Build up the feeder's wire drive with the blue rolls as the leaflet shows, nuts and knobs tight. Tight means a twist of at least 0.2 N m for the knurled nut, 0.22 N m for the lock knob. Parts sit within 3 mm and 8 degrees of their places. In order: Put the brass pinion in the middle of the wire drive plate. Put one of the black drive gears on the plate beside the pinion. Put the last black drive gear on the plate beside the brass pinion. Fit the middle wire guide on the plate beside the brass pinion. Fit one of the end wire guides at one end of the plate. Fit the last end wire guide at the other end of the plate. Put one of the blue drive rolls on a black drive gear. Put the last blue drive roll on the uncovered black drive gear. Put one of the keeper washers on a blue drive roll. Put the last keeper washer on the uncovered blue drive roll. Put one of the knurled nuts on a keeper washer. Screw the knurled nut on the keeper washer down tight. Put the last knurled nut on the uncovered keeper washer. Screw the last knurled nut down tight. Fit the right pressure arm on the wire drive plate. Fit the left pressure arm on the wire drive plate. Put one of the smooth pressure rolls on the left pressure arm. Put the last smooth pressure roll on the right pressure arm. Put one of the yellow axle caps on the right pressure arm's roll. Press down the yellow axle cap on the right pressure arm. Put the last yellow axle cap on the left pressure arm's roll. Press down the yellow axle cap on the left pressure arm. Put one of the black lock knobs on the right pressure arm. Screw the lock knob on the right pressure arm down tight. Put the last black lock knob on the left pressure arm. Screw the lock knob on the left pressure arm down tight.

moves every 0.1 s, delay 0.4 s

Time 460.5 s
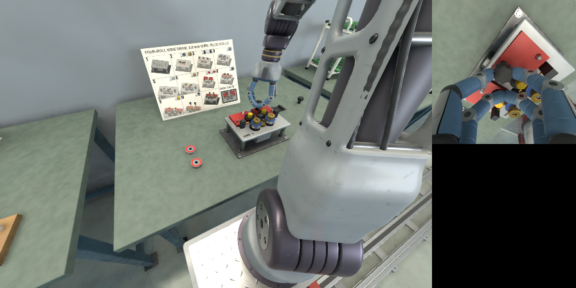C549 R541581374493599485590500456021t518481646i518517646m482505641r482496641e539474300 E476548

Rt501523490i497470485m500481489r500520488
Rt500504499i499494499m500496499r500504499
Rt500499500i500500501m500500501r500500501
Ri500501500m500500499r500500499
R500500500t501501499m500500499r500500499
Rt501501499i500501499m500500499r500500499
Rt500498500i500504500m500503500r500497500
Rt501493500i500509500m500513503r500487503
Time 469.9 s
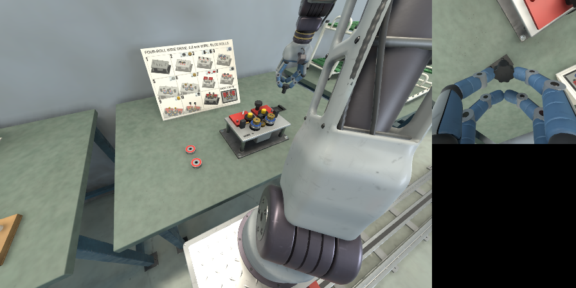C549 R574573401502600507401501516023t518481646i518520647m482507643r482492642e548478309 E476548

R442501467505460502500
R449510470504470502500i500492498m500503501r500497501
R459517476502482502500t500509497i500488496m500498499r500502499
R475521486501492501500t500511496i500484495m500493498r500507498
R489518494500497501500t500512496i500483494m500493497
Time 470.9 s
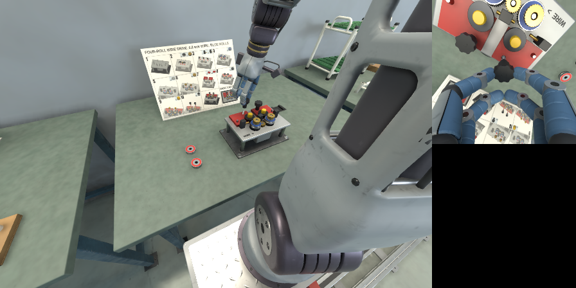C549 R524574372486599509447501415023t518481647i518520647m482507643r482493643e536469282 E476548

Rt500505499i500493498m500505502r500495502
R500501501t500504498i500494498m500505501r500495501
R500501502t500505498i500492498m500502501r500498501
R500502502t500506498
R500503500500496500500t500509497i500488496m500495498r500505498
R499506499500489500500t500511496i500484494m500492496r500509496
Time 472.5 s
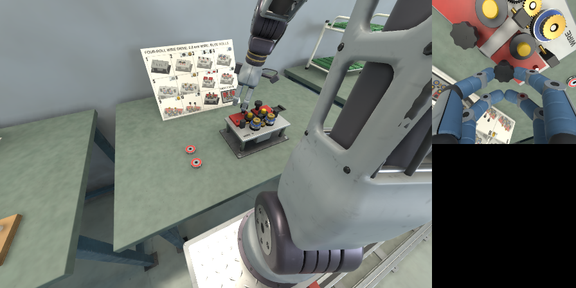C549 R523579372484599505470500405023t519481647i518520647m482507643r482492643e535470287 E476548

R505500505500554501500t500510496i500486495m500495498r500505498
R506500504500556501500i500485495
R507500503500555500500r500504499
R507500501500555500500
R507500500501554500500t500510497r500501500
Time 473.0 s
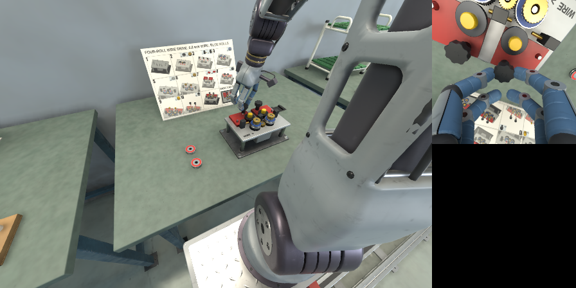C549 R525579374488599511430500428023t518481646i518520647m482511644r482488644e535470285 E476548

R507500498501555500500
R507500497500555500500
R506500496500557501500t500508497i500487496m500501500r500499500
R505500495500558501500i500489497m500502501r500498501
R504500493500559500500t500507498m500503501r500497501
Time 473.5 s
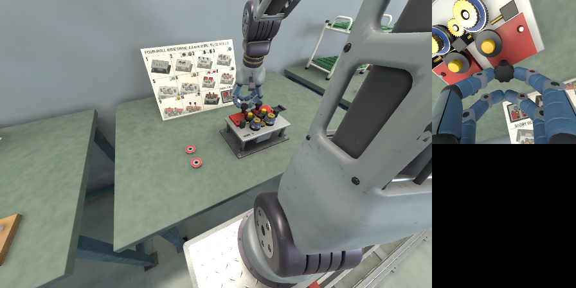C549 R528579375501599516400500506023t518481646i518520647m482507642r482493643e534470283 E476548

R503500493500560500500
R501500492500561500500i500489497
R500501492500561501500
R498501492500560501500t500507498i500490497m500501501r500499500
R497501493500560501500t500506498
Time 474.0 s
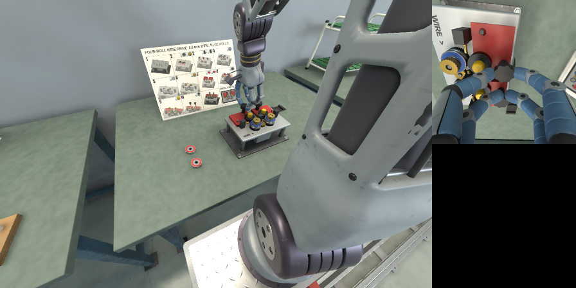C549 R531579372514599509448500586023t518481646i518520647m482508643r482491643e533470286 E476548

R495501494500560500500r500498501
R494500495500560500500i500491497m500501500
R493500496500560501500
R493501498500560501500
R492501499500560501500
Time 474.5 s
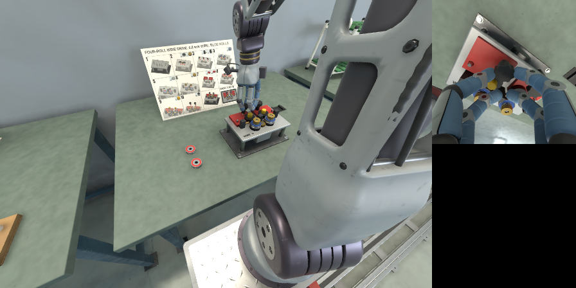C549 R531579368514599491556500583023t518481647i518521647m482511644r482489644e533471292 E476548

R492500501499560501500t500507497i500489497m500498499r500501499
R493500503500560501500t500508497i500488497r500502499
R494500504500559500500m500497499r500503499
R495500505500559500500t500510496i500485495m500496498r500505498
R495500506500559501500m500496499
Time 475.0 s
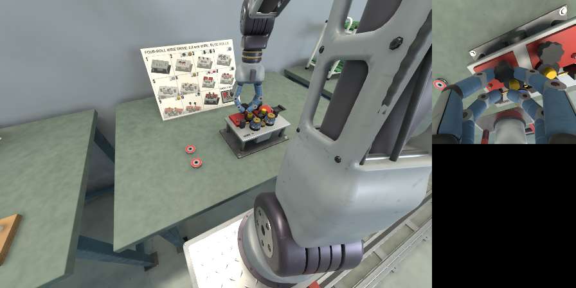C549 R527579366499599484600500493023t518481647i518521647m482512644r482488645e534472294 E476548

R497500506500552501500t500510497i500486496m500498500r500502500
R498500505500541501500t500509497i500487496
R499500503500525500500m500501500r500499500
Rt500508498i500489497m500502501r500498501
Rt500507498i499491497m500503501r500496501
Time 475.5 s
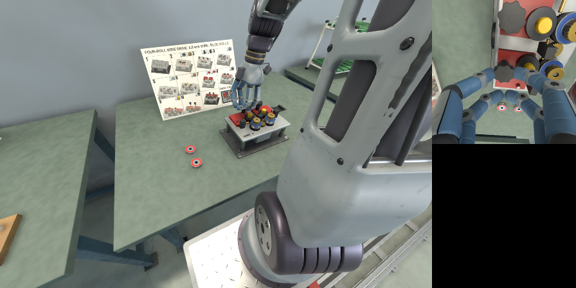C549 R524579369485599492546500411023t518481646i518520647m482507642r482492643e535471291 E476548

Rm500503501
Rt500506498i499492498m500504501r500496501
Rt500504499i500495499m500501501r500499501
Rt500501500i500499500m500499500r500501500
Rt500499500i500501500
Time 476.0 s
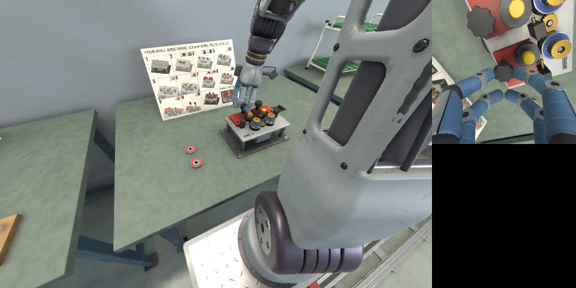C549 R523579370484599499508500400023t518481647i518520647m482509643r482490644e535471289 E476548

Rm500499499r500501499
R500500500500498500500t500499500i500501500m500501500r500500499
R500499500500493500500t500499500m500502500r500498500
R501497498500484500500t500496499i500504499m500504500r500495500
R501495496500471500500t500494500i500506500m500511502r500489502
R502495495500459500500t500496500i500505500m500512502r500489502
R504497495500449500500i500502500m500510502r500491502
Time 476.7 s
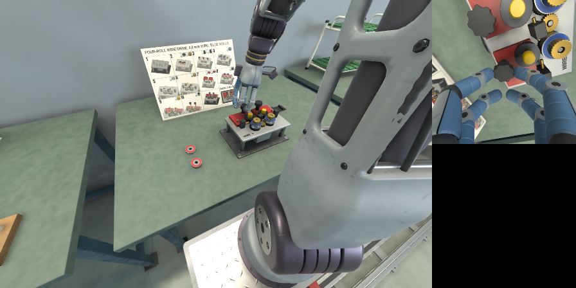C549 R523579370484599499509500400027t518479647i518522647m482510644r482489644e535471289 E476548

R505498495500443499500i500499500m500506501r500495501
R506500496500441499500m500504501r500497501
R506500497500440499500
R508500498500440500500
R508500499499440500500r500499500
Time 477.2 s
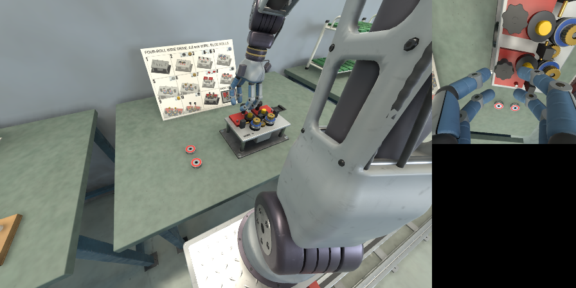C549 R524577368487599489567501426037t518474647i518527647m482523646r482477646e535471291 E476548

R507501501499441499500
R506500503500441499500
R506500504500441500500
R505500505500440500500
R504500506500440499500
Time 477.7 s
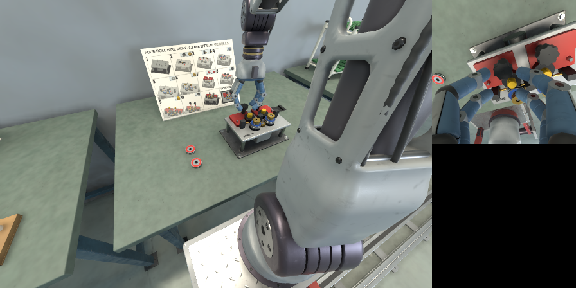C549 R528577367503599483598501520036t518474647i518526647m482526647r482474647e534472293 E476548

R502499507501440499500
R501500507500441500500
R499500507500441500500
R498500507500441500500
R496500507500441499500
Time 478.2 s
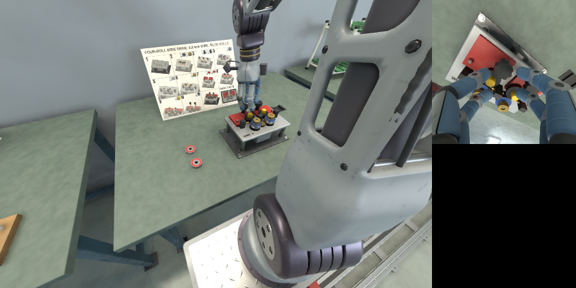C549 R531577369516599494533500594036t518474647i518526647m482526647r482474647e533471291 E476548

R496500506500442499500
R495500504500443500500
R494499503500444500500
R493500502500445500500
R494500500500445499500
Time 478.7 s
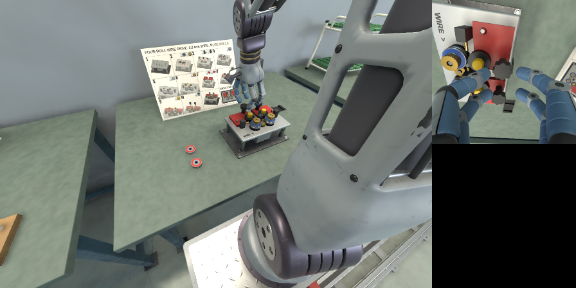C549 R530578373513599510437501577036t518474647i518526647m482526647r482474647e533470285 E476548

R494500499500446499500
R494501498500446500500
R494503497500446500500
R495505497500450500500
R496506497500458500500
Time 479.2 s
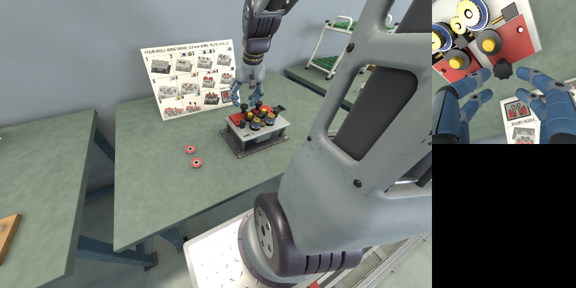C549 R527578374499599516400501492036t518474647i518526647m482526647r482474647e535469282 E476548

R498505498500473500500
R499502498500487500500
hold
R500500500
hold
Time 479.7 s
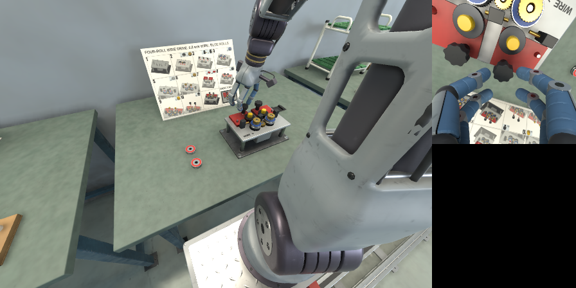C549 R524579373487599510438500422036t518474647i518526647m482526647r482474647e535470284 E476548

Rt500503500i500497500m500498500r500502500
Rt500506500i500494500m500495500r500505500
Rt500506500m500495500r500505500
Rt500506500i500494500m500495500r500505500
R500500500500501500500t500502499i500498499m500499499r500501499
R500500500500502500500t500512495i500483493m500485494r500516494
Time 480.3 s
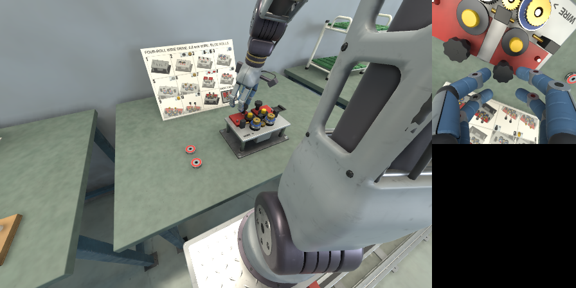C549 R524580373486599509443500418033t518475647i518524647m482525647r482475647e535470285 E476548

R500500500500504500500t500521490i500471486m500473487r500527487
R501500501500510500500t500525488i500467483m500471485r500529485
R501500501500519500500t500525489i500467484m500481491r500518491
R503499503500532500500t501523490i500469485m500486493r500514493
R504499503500543500500t501516495i500478492m500494499r500506499
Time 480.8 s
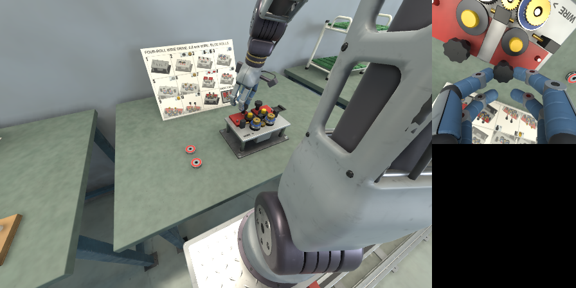C549 R524580373487599510441500419024t518480647i518519646m482513643r482487644e535470285 E476548

R505500503500551500500t500517494i500478491m500494498r500506498
R506500502500553500500t500515495i500480493m500496499r500504499
R506500501500553501500t500514495i500481493m500497499
R506500500501553501500t500512496i500485495m500499500r500501500
R506500499500554500500t500511496i500486495m500501500r500499500
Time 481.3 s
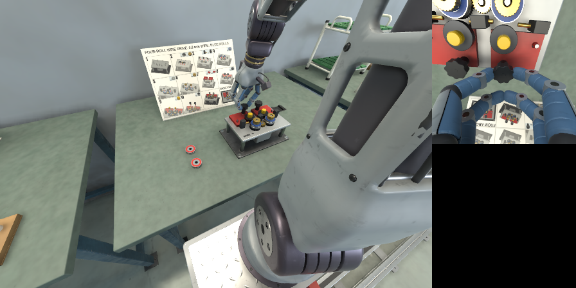C549 R526580374493599515410500457023t519480646i518519646m482506641r482494641e535470284 E476548

R506500497500556500500t500510497i500487496m500502501r500498501
R506500496500558501500m500501500r500499500
R505500495500560501500
R504501494500561501500
R502501493500562500500i500487496m500501501r500499501
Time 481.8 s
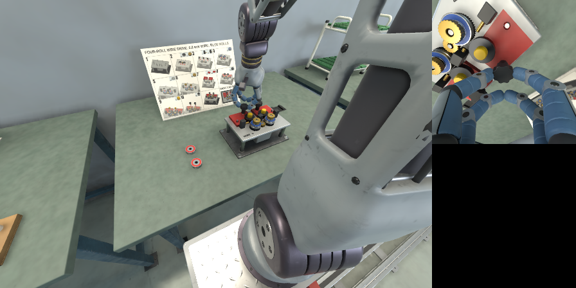C549 R529580374506599515407500537023t518480647i518519646m482507642r482493642e534470284 E476548

R501500493500563500500t501509497i500488496
R499501493500564500500m500502501r500498501
R498501493500564501500i500489496
R496501493500564501500
R495500494500564501500t500508497m500501500r500499500
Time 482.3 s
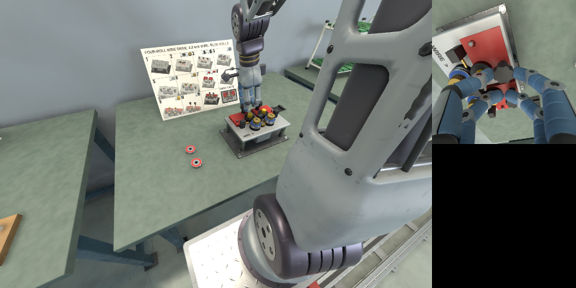C549 R531580371517599501494500600024t518480647i518520647m482508643r482491643e533471288 E476548

R494501496500564500500t500509497
R493501497500564500500i500487496m500499499r500501499
R492500499500564501500t500511497i500486496m500497499r500503499
R492500500500564501500t501512496i500484495m500496498r500504498
R493500502500564501500i500483494r500504498
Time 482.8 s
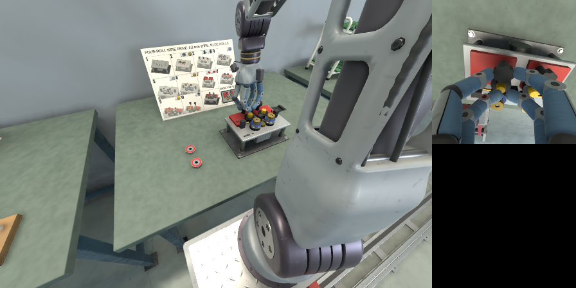C549 R530580367508599486586500550024t518480647i518520647m482510644r482490644e533472293 E476548

R494501504500564500500t501511496i500485495m500499500r500501500
R495500505500564500500t500510497i500487496m500501501r500499501
R495500506500562501500t500509497i500488496m500502501r500498501
R497500505500552501500i500489496m500502501r500498501
R499501504500539500500t500508497i500490497m500503501r500497501
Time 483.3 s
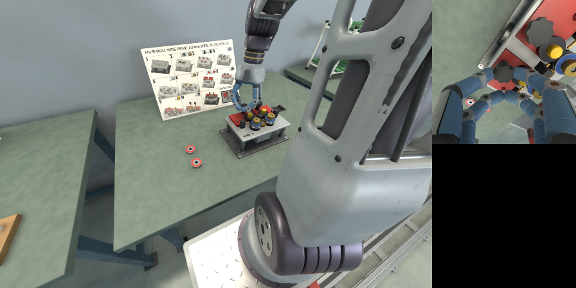C549 R525580367491599486584500445023t518480647i518519647m482507642r482493642e535472293 E476548

R500500503500522500500m500503501r500497501
R500500501
Rt500510496i500488496m500499499r500501499
R500500500500500500500t500511496i500486495m500496498r500504498
Rt500512496i500484495m500494498r500506498
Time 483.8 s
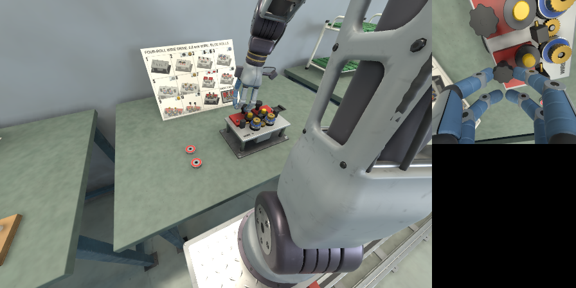C549 R523580370483599497516500401024t518479647i518519646m482509643r482490643e536471289 E476548

Rt500506498i500492498m500498500r500502500
Rt500499500i500500501m500503501r500497501
Ri500501500m500504501r500496501
R500500500500499500500t500499500m500504501r500496501
R500500499500496500500i500501500m500503501r500497501
R500498499500492500500t500499500i500501500m500503501r500497501
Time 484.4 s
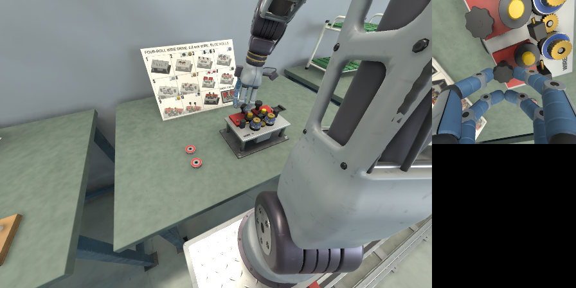C549 R523580370483599499508500400024t518479647i518520647m482507643r482492643e536471289 E476548

R501496498500482500500t500495500i500505500m500506501r500494501
R501495496500469500500t501494500m500510502r500490502
R503496495500456499500t501497500m500511502r500490502
R504497495500448499500t500501500r500492502
R505498495500443499500m500505501r500495501
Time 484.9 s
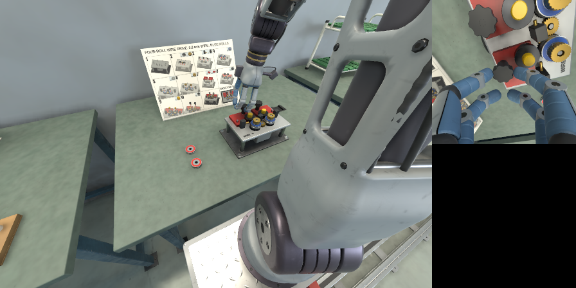C549 R523579370483599497516500401029t518477647i518522647m482513644r482487644e536471289 E476548

R505499496500441500500
R506500497499441500500r500498500
R507500499500441500500m500501500
R507500500500441499500
R507500502500441499500
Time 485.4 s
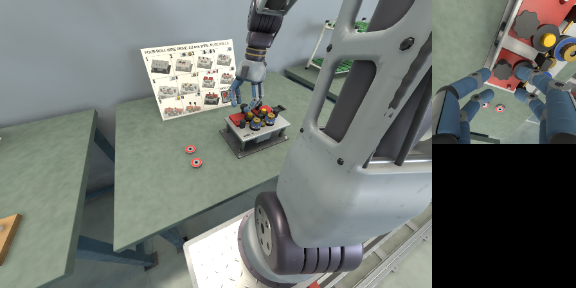C549 R525578367491599487583500445036t518474647i518526647m482524646r482476646e535471292 E476548

R506501504500441499500
R506500504500441500500
R504500505500441500500
R504499506500441499500
R502500507500441499500
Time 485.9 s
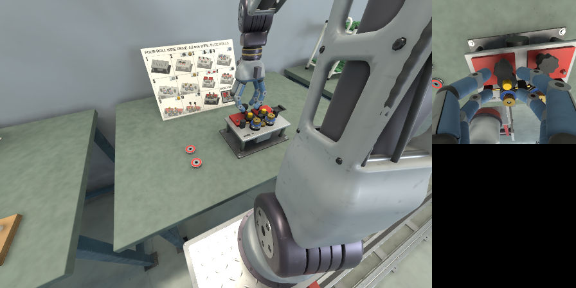C549 R529578367507599485591500542036t518474647i518526647m482526646r482474646e533472293 E476548

R501500507500441499500
R499500508500441500500
R498499507500441500500
R497500506500441500500
R495500505500441499500
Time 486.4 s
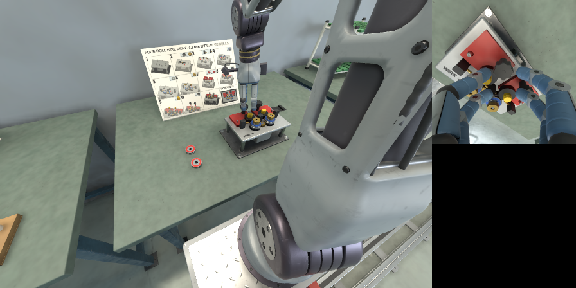C549 R532578370517599498511500599036t518474647i518526647m482526646r482474646e533471290 E476548

R494500504500442499500
R494500503500444499500
R494500502500446500500
R494500500500447500500
R494500500500446500500
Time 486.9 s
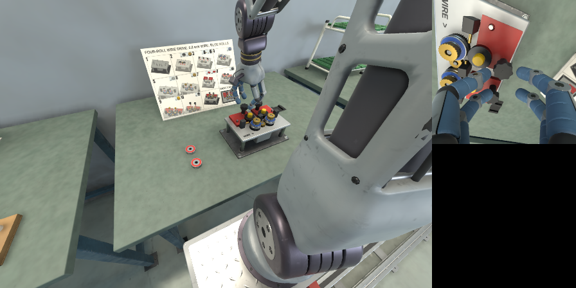C549 R530578374511599513421500561036t518474647i518526647m482526646r482474646e534470284 E476548

R494501498500446500500
R494503497500447500500
R495505497500454500500
R496506497500462499500
R498505498500477499500
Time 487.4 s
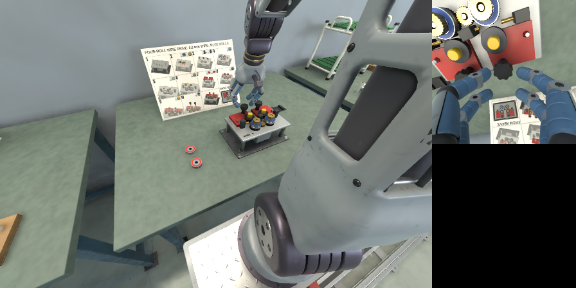C549 R526578374496599516404500473036t518474647i518526647m482526646r482474646e535469282 E476548

R499502499500490500500
hold
hold
hold
Rt500504499i500496499m500497500r500503500
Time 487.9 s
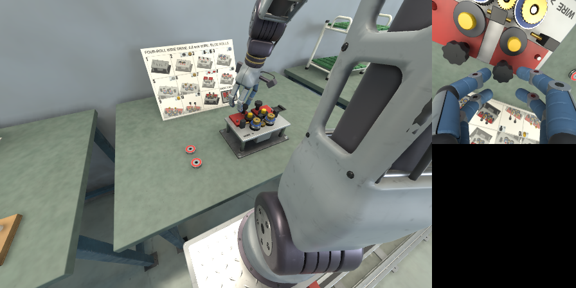C549 R524580373487599510438500421036t518474647i518526647m482526646r482474646e535470285 E476548

Rt500506499i500494499m500495500r500505500
hold
R500500500500501500500t500504500i500495500m500495500r500505500
R500500500500502500500t501500500i500499500m500498500r500502500
R500500500500503500500t500512496i500483494m500483494r500517494
R501500501500509500500t500524489i500467483m500468483r500532483
R502500502500518500500t500530485i500460477m500464478r500537478
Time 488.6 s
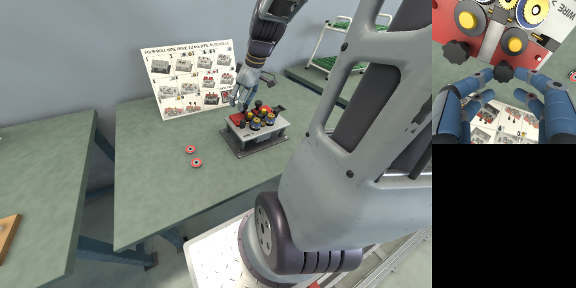C549 R524580373487599510439500421027t518479646i518521646m482522646r482478646e535470285 E476548

R503500502500531500500t500526487i500465481m500480488r500520488
R504499503500543500500t500525489i500466483m500482491r500518491
R505499502500551500500t500522490i500469485m500485493r500515493
R506500502500554501500t501520492i500472488m500487495r500512495
R506500501501555501500t501519493i500475489m500489495r500510495
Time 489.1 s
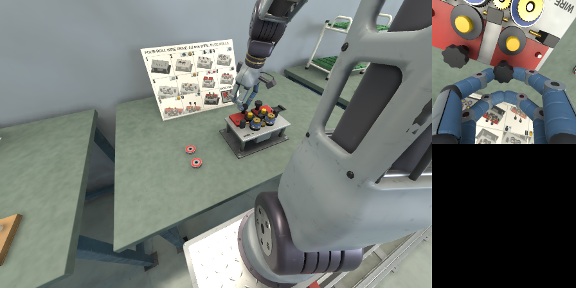C549 R524580373488599512429500430021t518481646i518519646m482505640r482495640e535470285 E476548

R506500499500555500500t501517494i500477491m500491496r500509496
R506500498500555500500t500516494i500479492m500493497r500507497
R506500497500556501500t500515495i500481493m500495498r500505498
R506500496500558501500t500513496i500484495m500498499r500503499
R504500495500561501500t500512496i500485495m500499499r500501499
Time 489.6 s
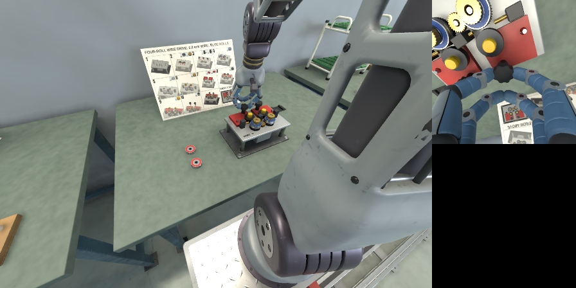C549 R528580375501599517400500506022t518481646i518519646m482505642r482494641e534470283 E476548

R503501494500563500500t500510496i500487495m500501500r500499500
R502501493500564500500t500509497i500489497m500501501r500498501
R501501492499564501500m500501501
R499500492500564501500t500511497i500488496m500499500r500501500
R497501493500563501500
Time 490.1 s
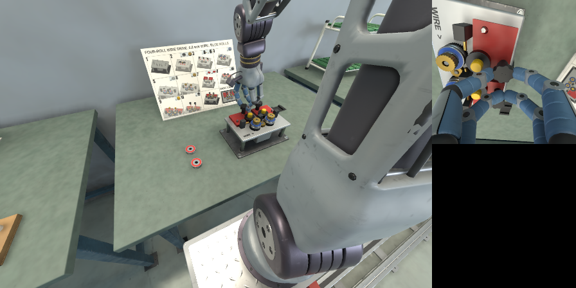C549 R531580373514599508449500586023t518480647i518519646m482507642r482494642e533470287 E476548

R495501494500563500500t500510497i500488496m500500499r500501500
R495501495500563501500t501508498i500490497m500502501r500498501
R494501496500564501500t501507497i500492497m500504501r500496501
R493501498500564501500t501506498i500493498m500504502
R492501500499563500500r500496501
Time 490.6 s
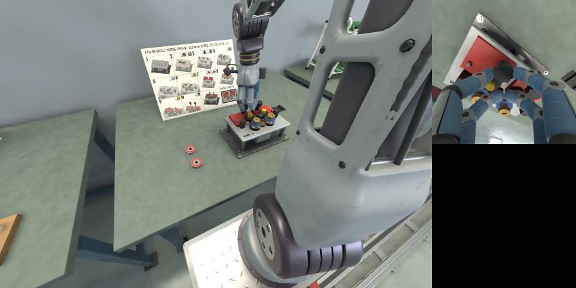C549 R531580368514599491553500585023t518480647i518519647m482507643r482492643e533472292 E476548

R493500501500563500500t500508498i500490497m500499500r500501500
R493501503500563501500t500511496i500486495m500495497r500505498
R494501504500564501500m500494497r500506498
R495501505500564501500m500497499r500503499
R496500506500560500500t500510497i500487496
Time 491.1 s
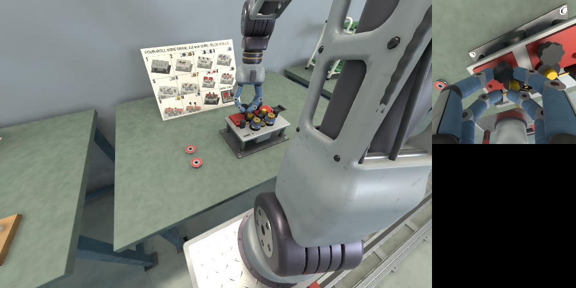C549 R527580366498599484600500492024t518480647i518520647m482511644r482489644e534472294 E476548

R498500505500549500500
R499500504500535500500i501488496m500501500
R500500502500519501500t500509497i501489496r500499500
Ri501490497m500502501r500498501
Rt501508497i500491497
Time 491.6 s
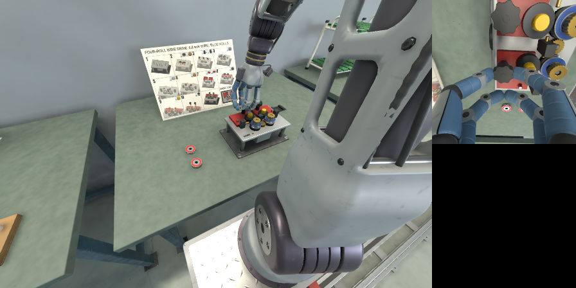C549 R524580369485599494540500408023t518480647i518519646m482507643r482492643e535471291 E476548

Ri500490497
Ri500491497
Rt500504499i500496499
Rt499500500i500500501
Rt499499500i500501500
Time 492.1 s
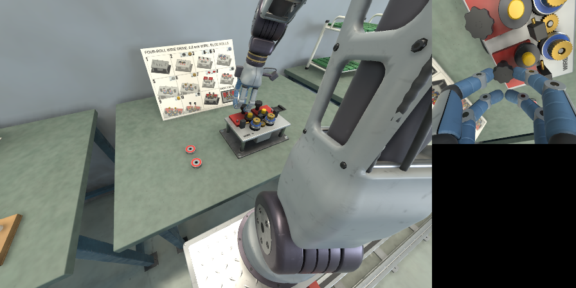C549 R523580370483599499508500400023t518480647i518519646m482509643r482491643e536471289 E476548

R500500500500499500500m500501500r500499500
R500499499500496500500t500499500i500501500m500502500r500498500
R500498499500491499500t500498500i500502500m500503500r500497500
R501496498500479499500t501494500i500505500m500508501r500492501
R501495496500466500500i500505500m500512502r500488502
R503495495500454500500t501498500m500512502r500489502
R504497494500446500500r500492502
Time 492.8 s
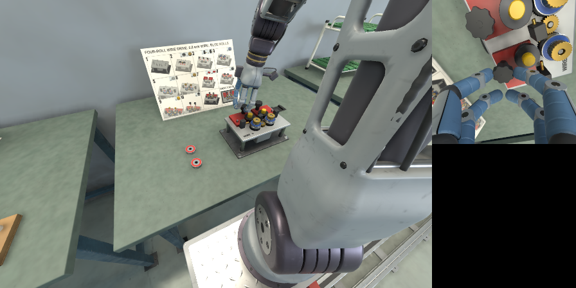C549 R523580370483599498510500401027t517478647i518521647m482510644r482490644e536471289 E476548

R505499496500441499500t500502500m500505501r500495501
R506500497500440499500
R506500498500440500500
R507500499500440500500
R507500501500440499500
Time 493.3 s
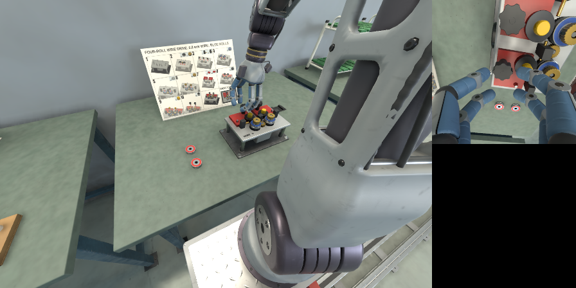C549 R524578368486599491558500419037t518473647i518526647m482522645r482478646e535471291 E476548

R507500502500440499500
R507500504500440499500
R506500505500440499500
R504500506500440499500
R503500506500440500500
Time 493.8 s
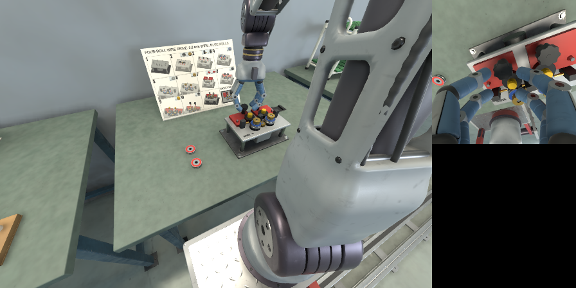C549 R528578367503599484598500519036t518474647i518526647m482525646r482475646e534472293 E476548

R501500507500440500500
R500500507500440499500
R498500507500440499500
R497500507500440499500
R496499506500441500500
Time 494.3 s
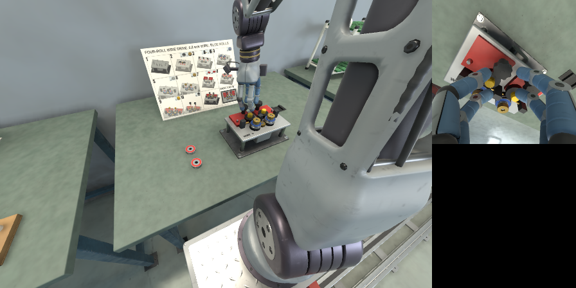C549 R531578369515599493543500590036t518474647i518526647m482525646r482475646e533471290 E476548

R495499505500442500500
R495499504500443500500
R494501503500444499500
R494500501500445499500
R493500500500446500500
